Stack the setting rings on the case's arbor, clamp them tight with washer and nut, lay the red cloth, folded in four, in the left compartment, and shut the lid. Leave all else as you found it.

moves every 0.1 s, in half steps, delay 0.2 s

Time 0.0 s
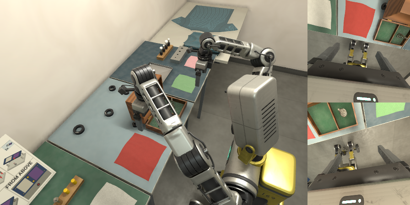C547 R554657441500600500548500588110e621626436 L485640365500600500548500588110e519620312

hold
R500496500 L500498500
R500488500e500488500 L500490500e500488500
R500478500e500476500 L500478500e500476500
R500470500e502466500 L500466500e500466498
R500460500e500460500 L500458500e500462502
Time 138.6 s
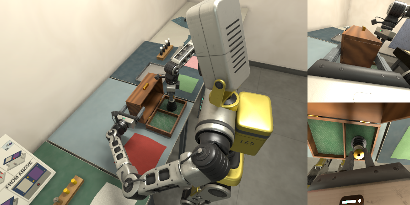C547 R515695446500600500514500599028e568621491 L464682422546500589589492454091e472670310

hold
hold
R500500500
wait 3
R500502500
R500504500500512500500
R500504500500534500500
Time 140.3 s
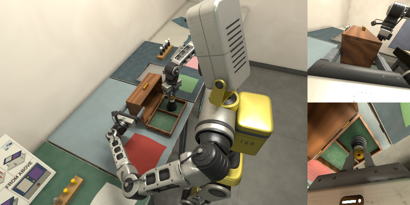C547 R516696446500600500584500555028e568623491 L464682422546500589589492454091e472670310

R498502498500574500500
R498502498500574500500
R498502498500572500500
R497502497500572500500
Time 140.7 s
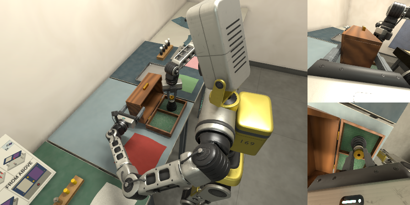C547 R516696446500600500600500502028e569624491 L464682422546500589589492454091e472670310

R496502499500574500500
R496502499500574502500
R496500499500572502500
R496502499500572502500
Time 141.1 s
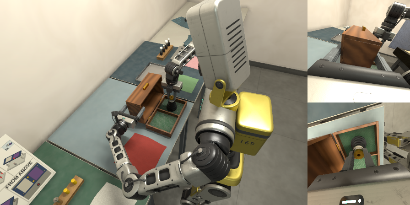C547 R516696446501600500586499449028e569625491 L464682422546500589589492454091e472670310

R494502499500574502500
R494502499500574502500
R494500499500574502500
R494500501500572502500
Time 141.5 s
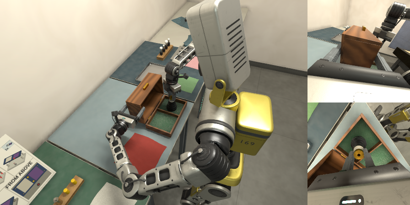C547 R516696446501600500546500411028e570626491 L464682422546500589589493454091e472670310

R494502501500556502500
R494502501502528502500
hold
hold
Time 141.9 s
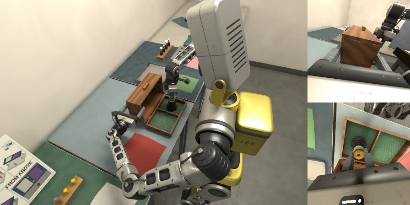C547 R516696446501600500501500400028e570627491 L464682422546500589589493454091e472670310

R496502501
hold
hold
R496502501500500500505
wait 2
R496502501500498502500
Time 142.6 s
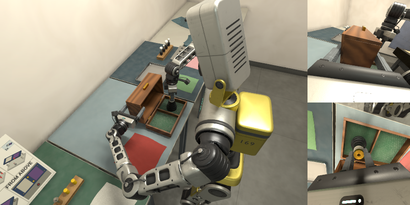C547 R516696446501600500500500400028e570627491 L464682422546500589589493454091e472670310

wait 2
R496502501500506502500
R496502501502518502500
R496502501502528502500
R496502501500530502500
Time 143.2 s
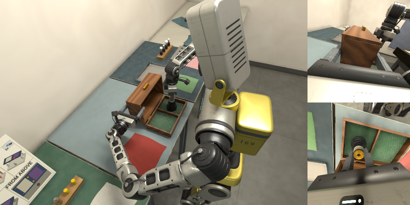C547 R516696446501600500496500400028e570627491 L464682422546500589589493454091e472670310

R496502501500530502500
R496502501500530502500
R496502501500530502500
R496502501500530502500
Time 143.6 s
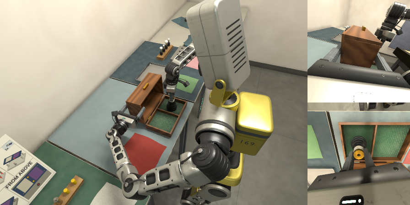C547 R515696446501600500474500404028e570627491 L464682422546500589589493454091e472670310

R495502503500530502500
R497502503500530502500
R497502503502532502500
R496502501502532500500
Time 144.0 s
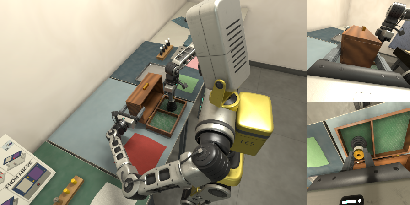C547 R515696446500600500452500412028e570628491 L464682422546500589589493454091e472670310

R496502501500530500500
R496502501500530502500
R496502501500530502500
R496502501500530500500
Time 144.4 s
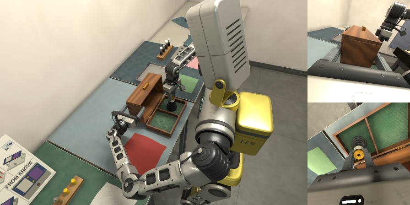C547 R515696446500600500433500426028e570628491 L464682422546500589589493454091e472670310

R496502501500530500500
R496502501500530502500
R496502501500524502500
hold
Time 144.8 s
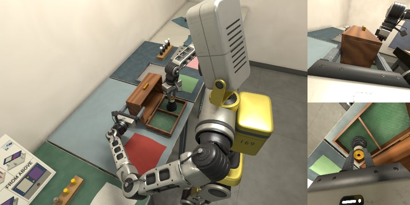C547 R515696446501600500420500441028e570628491 L464682422546500589589493454091e472670310

hold
R498502502502506502500
R496502501502532502500
R496502501500560500500
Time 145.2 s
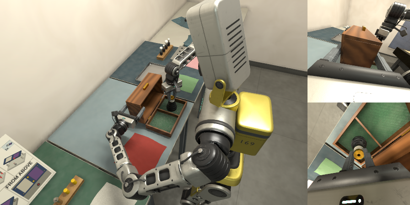C547 R515696446501600500414500449028e570629491 L464682422546500589589493454091e472670310

R496502501500574500500
R496502501500576500500
R495502503500576500500
R495502503500570500500
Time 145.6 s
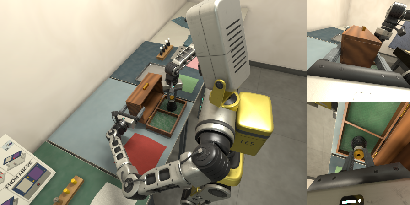C547 R515696446500600500400500493028e570629491 L464682422546500589589492454091e472670310

R495502503500544500500
hold
hold
hold
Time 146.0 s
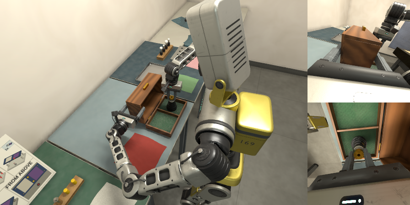C547 R515696446501600500406501533028e570630491 L464682422546500589589493454091e472670310

R500500500500500500516
hold
hold
hold
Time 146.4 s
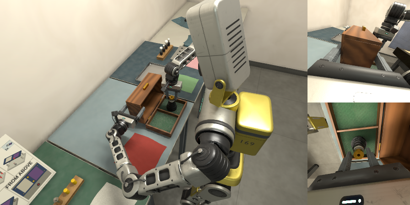C547 R515696446501600500406501534044e570630491 L464682422546500589589492454091e472670310

hold
R500500500500472500500
R500500502500426500500
R502500502500394500500
R502500502500384500500
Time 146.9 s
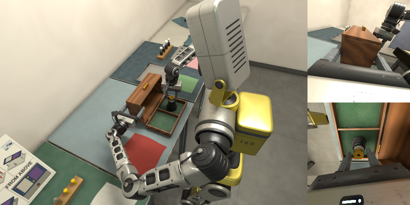C547 R515696446501600500403501525044e570630491 L464682422546500589589492454091e472670310

R500500500500382500500
R500500500500384500500
R502500502500384500500
R502500502500382500500
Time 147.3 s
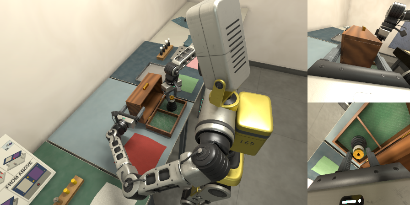C547 R515696446501600500424501435044e570630491 L464682422546500589589492454091e472670310

R500500500500382502500
R500500500500384502500
R500500500500384500500
R500500498500382500500
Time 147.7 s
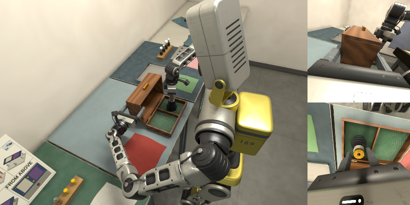C547 R515696446500600501503501400044e570631491 L464682422546500589589492454091e472670310

R500502498500382500500
R502500500500384500500
R500500502500410500500
R500500500500456500500
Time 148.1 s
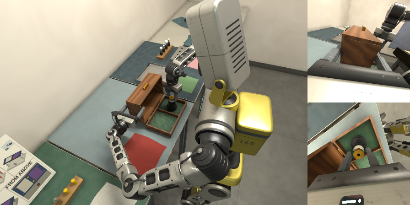C547 R515697446499600500580501440044e571631491 L464682422546500589589492454091e472670310

hold
hold
hold
hold
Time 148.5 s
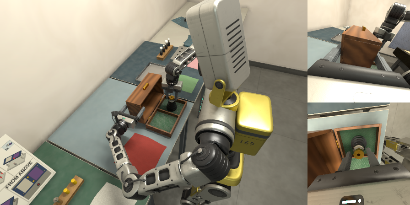C547 R516696446499600500594501467044e571631491 L464682422546500589589492454091e472670310

R500500500500500500495
hold
R500500500500500500495
hold
R500500500500500500495
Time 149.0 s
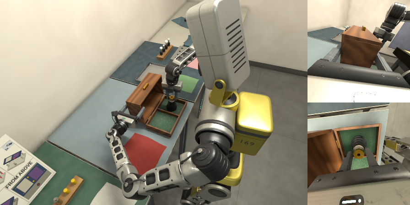C547 R516696446499600500594501467034e571631491 L464682422546500589589492454091e472670310

hold
R500500500500500500495
hold
R500500502500502500495
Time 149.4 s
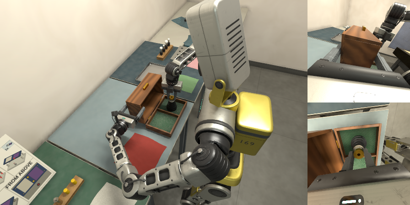C547 R516696446499600500594501467029e571631491 L464682422546500589589492454091e472670310

hold
hold
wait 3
R500500500500518500500
R500500500500548500500
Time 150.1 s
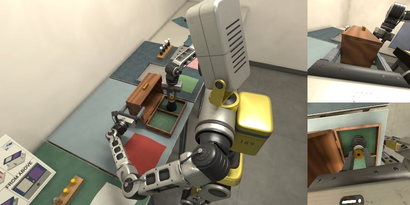C547 R516696446499600500594500466028e571631491 L464682422546500589589492454091e472670310

R500500500500570500500
R500500500500578500500
R500500500500578500500
R500500500500578500500
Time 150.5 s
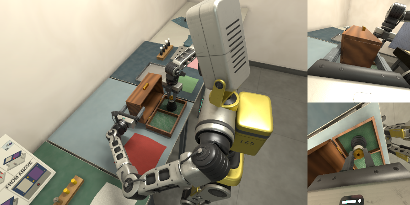C547 R515696446500600500574500433028e571632491 L464682422546500589589492454091e472670310

R500500500500578500500
R500500500500578500500
R500500500500578500500
R500500500500578500500
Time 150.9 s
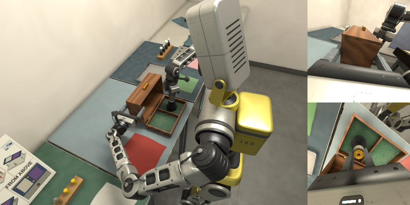C547 R515696446500600500523501403028e571633491 L464682422546500589589492454091e472670310

R500500500500578500500
R500500500500576500500
R500500500500576500500
R500500500500578500500
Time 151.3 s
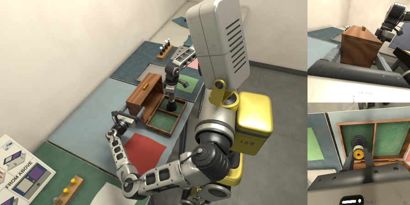C547 R515696446500600501464501407028e571633491 L464682422546500589589492454091e472670310

R500500500500578500500
R500500500500578500500
R500500500500578500500
R500500500500578500500
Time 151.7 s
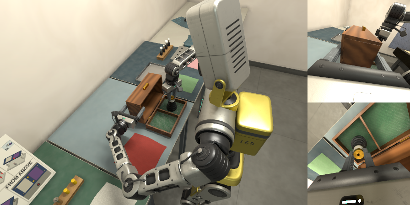C547 R515697446500600500418501443028e571634491 L464682422546500589589492454091e472670310

R500500500500578500500
R500500500500578500500
R500500500500578500500
R500500500500560500500
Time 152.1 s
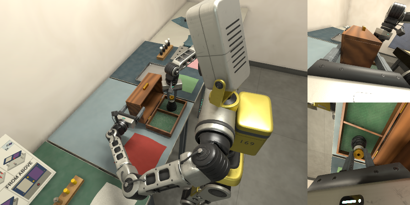C547 R515697446501600500400501499028e571635491 L464682422546500589589492454091e472670310

R500500500500528500500
hold
hold
R500500500500500500516
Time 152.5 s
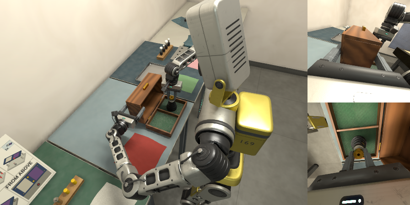C547 R515697446501600500406501533028e571636491 L464682422546500589589492454091e472670310

hold
hold
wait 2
R500500500500474500500
R500500500500426500500
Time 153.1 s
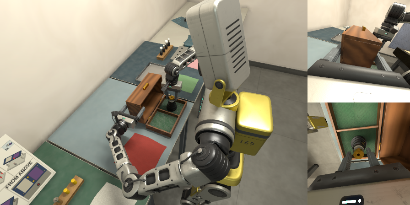C547 R515697446501600500406501533044e571636491 L464682422546500589589492454091e472670310

R502500500500392500500
R502500500500384500500
R500500500500384500500
R500500500500382500500
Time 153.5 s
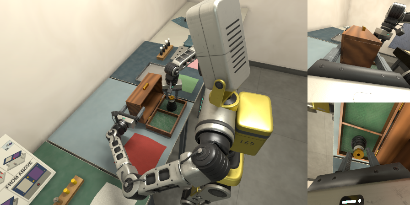C547 R515697446501600500401501485044e571636491 L464682422546500589589492454091e472670310

R500500500500382500500
R500500500500384502500
R500500500500384502500
R500500502500382500500
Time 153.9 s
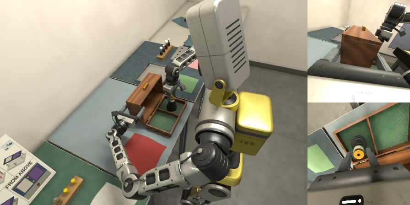C547 R515697446500600501450501414044e571636491 L464682422546500589589492454091e472670310

R500500500500382500500
R500500498500384500500
R500500500500384500500
R500500500500382500500
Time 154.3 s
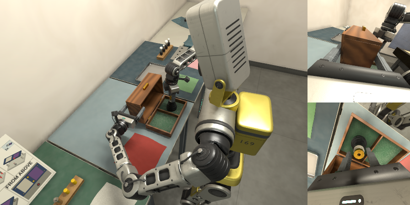C547 R515697446500600500526500403044e572636491 L464682422546500589589492454091e472670310

R500500500500410500500
R500500500500458500500
hold
hold
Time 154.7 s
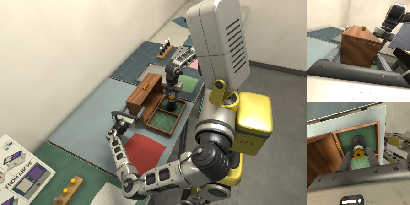C547 R516697446499600500593501462044e572636491 L464682422546500589589492454091e472670310

R502500500500500500500
hold
R500500500
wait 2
R500500500500500500495
hold
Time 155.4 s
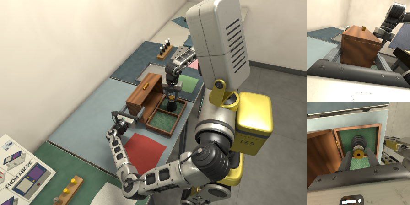C547 R516697446499600500594500467044e572636491 L464682422546500589589492454091e472670310

hold
R500500500500500500495
hold
R500500500500500500495
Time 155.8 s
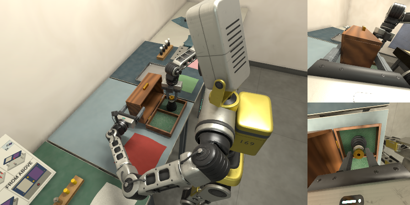C547 R516697446500600500594500467039e572636491 L464682422546500589589492454091e472670310

hold
R502500500500500500495
hold
R500500500500500500495
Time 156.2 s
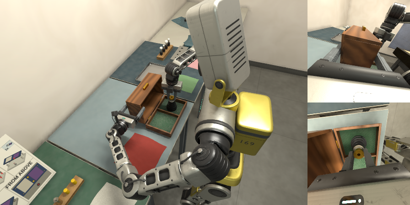C547 R515697446500600500594500467029e572636491 L464682422546500589589492454091e472670310

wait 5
R500500500500518500500
R500500502500550500500
R500500502500572500500
R500500502500578500500
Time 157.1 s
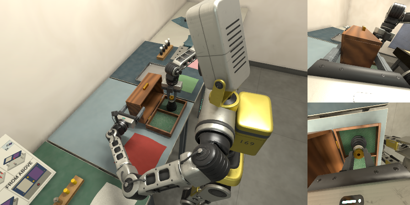C547 R516697446500600500592500462028e572636491 L464682422546500589589492454091e472670310

R500500500500578500500
R500500500500578500500
R500500500500578500500
R500500500500578500500
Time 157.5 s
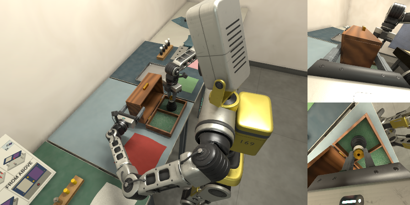C547 R515697446500600500557500418028e572637491 L464682422546500589589492454091e472670310

R502500500500576500500
R502500500500576500500
R502500500500578500500
R500500500500578500500
